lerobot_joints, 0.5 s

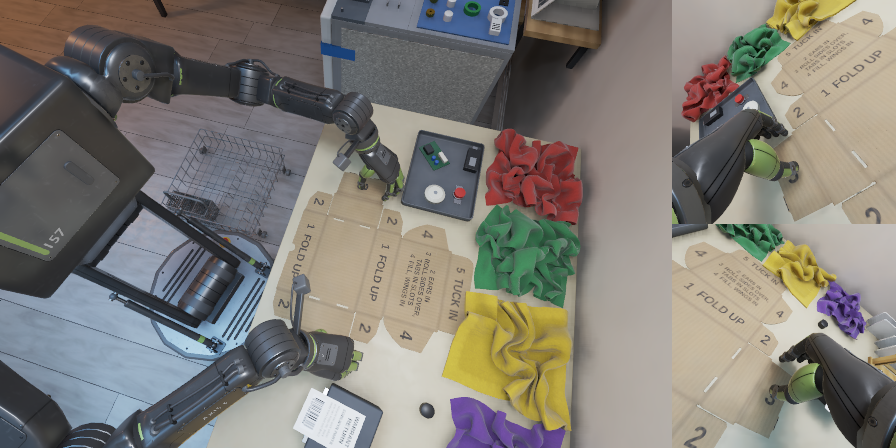R joints 63 14 -74 83 46 -73 52, 525 30 870, -20 5 -98, 94 28 -18, 47, tips 16 24 127, 21 80 129, 4 92 126, -12 97 122, -28 97 106. L joints 6 44 4 102 45 -79 15, 445 397 843, -14 -14 -98, -98 -12 16, 50, tips 16 -23 127, 21 -84 128, 4 -92 125, -12 -97 122, -28 -97 106. Torso joints 444. Base. Camera 566 8 1615, -19 32 -93, 88 48 -1
{"right_j1.pos": 63.3, "right_j2.pos": 14.3, "right_j3.pos": -74.5, "right_j4.pos": 82.6, "right_j5.pos": 46.4, "right_j6.pos": -72.6, "right_j7.pos": 51.7, "right_grip.pos": 49, "right_thumb_x.pos": 15.8, "right_thumb_y.pos": 24.2, "right_thumb_z.pos": 126.6, "right_index_x.pos": 20.6, "right_index_y.pos": 80.2, "right_index_z.pos": 129.3, "right_middle_x.pos": 4.0, "right_middle_y.pos": 92.0, "right_middle_z.pos": 125.7, "right_ring_x.pos": -12.4, "right_ring_y.pos": 96.9, "right_ring_z.pos": 121.7, "right_little_x.pos": -27.9, "right_little_y.pos": 96.8, "right_little_z.pos": 106.3, "left_j1.pos": 5.7, "left_j2.pos": 43.7, "left_j3.pos": 4.1, "left_j4.pos": 102.3, "left_j5.pos": 44.6, "left_j6.pos": -78.9, "left_j7.pos": 15.3, "left_grip.pos": 52, "left_thumb_x.pos": 15.8, "left_thumb_y.pos": -23.2, "left_thumb_z.pos": 126.5, "left_index_x.pos": 20.9, "left_index_y.pos": -84.4, "left_index_z.pos": 127.9, "left_middle_x.pos": 4.0, "left_middle_y.pos": -92.5, "left_middle_z.pos": 125.4, "left_ring_x.pos": -12.4, "left_ring_y.pos": -96.6, "left_ring_z.pos": 121.6, "left_little_x.pos": -27.9, "left_little_y.pos": -96.8, "left_little_z.pos": 106.3, "t1.pos": 443.8, "forward.pos": 0.0, "left.pos": 0.0, "turn_left.pos": 0.0}

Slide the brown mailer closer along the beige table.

{"right_j1.pos": 59.8, "right_j2.pos": 13.0, "right_j3.pos": -77.7, "right_j4.pos": 77.8, "right_j5.pos": 42.9, "right_j6.pos": -66.2, "right_j7.pos": 51.9, "right_grip.pos": 75, "right_thumb_x.pos": 15.1, "right_thumb_y.pos": 1.3, "right_thumb_z.pos": 124.0, "right_index_x.pos": 20.7, "right_index_y.pos": 92.5, "right_index_z.pos": 125.0, "right_middle_x.pos": 4.0, "right_middle_y.pos": 92.6, "right_middle_z.pos": 124.9, "right_ring_x.pos": -12.5, "right_ring_y.pos": 93.2, "right_ring_z.pos": 121.9, "right_little_x.pos": -28.0, "right_little_y.pos": 93.8, "right_little_z.pos": 107.2, "left_j1.pos": 4.8, "left_j2.pos": 42.7, "left_j3.pos": 3.6, "left_j4.pos": 100.6, "left_j5.pos": 43.5, "left_j6.pos": -76.2, "left_j7.pos": 14.3, "left_grip.pos": 87, "left_thumb_x.pos": 15.2, "left_thumb_y.pos": 2.3, "left_thumb_z.pos": 124.3, "left_index_x.pos": 20.9, "left_index_y.pos": -96.0, "left_index_z.pos": 125.4, "left_middle_x.pos": 4.0, "left_middle_y.pos": -95.6, "left_middle_z.pos": 125.4, "left_ring_x.pos": -12.4, "left_ring_y.pos": -96.1, "left_ring_z.pos": 121.7, "left_little_x.pos": -27.9, "left_little_y.pos": -97.5, "left_little_z.pos": 106.1, "t1.pos": 443.5, "forward.pos": 0.0, "left.pos": 0.0, "turn_left.pos": 0.0}
